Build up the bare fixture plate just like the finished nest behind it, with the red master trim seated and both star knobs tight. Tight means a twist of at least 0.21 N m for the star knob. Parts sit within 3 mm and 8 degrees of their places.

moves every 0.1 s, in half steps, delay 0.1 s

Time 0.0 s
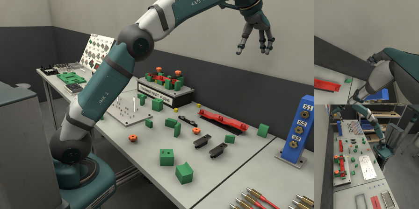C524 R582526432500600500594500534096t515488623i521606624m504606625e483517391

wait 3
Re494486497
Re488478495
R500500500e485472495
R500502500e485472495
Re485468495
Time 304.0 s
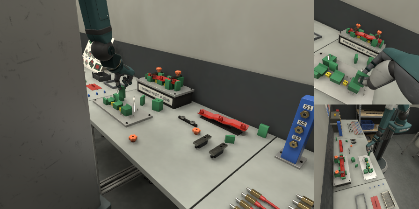C524 R461574462479593531579498561002t516534624i516557625m507545563e440442403

hold
hold
hold
R493512500500498500500
R489528497499496498500t500514495
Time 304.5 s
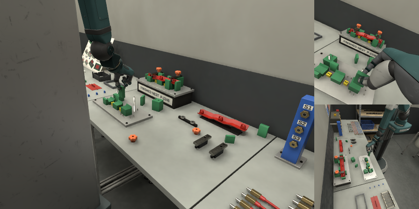C524 R461574462479593530579498561002t516534624i516557625m507545563e440443404

R487546498499496498500
R487556501501496497500
R488558500
R495550499
R501538497500500500500
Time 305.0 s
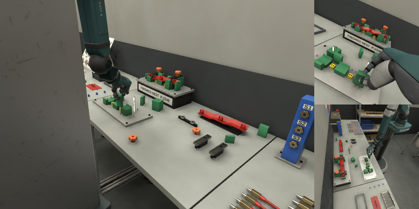C524 R458587462479593530577497564002t515534624i516557625m507545563e442454411

R501526497
R502518499
R503512501
R504510502
R504508502
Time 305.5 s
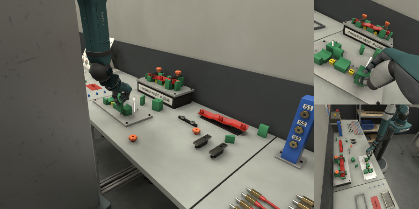C524 R459592462479593530577497564002t515534624i516557625m507545563e443458412

R503508501
R503506501
hold
R500502500
hold
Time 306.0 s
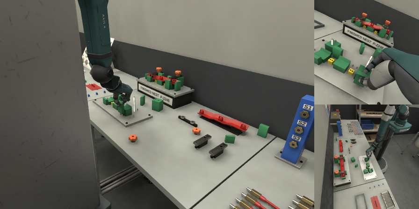C524 R459594462480593530577497563002t515534624i516557625m507545563e444460413

hold
hold
R503500501501502502500
R505502504500504504500t502514495
R504504502
R501504502
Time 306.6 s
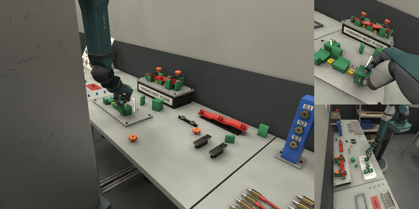C524 R460594462478593530578498562002t515534624i516557625m507545563e444460413

R500504500
hold
R500502500
hold
hold
hold
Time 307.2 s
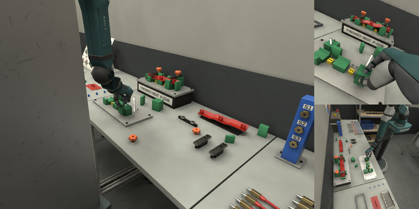C524 R460595462478593530578498562002t515534624i516557625m507545563e444461413

hold
R502502499
R503502501
R503502501
R503502501
R500504500
hold
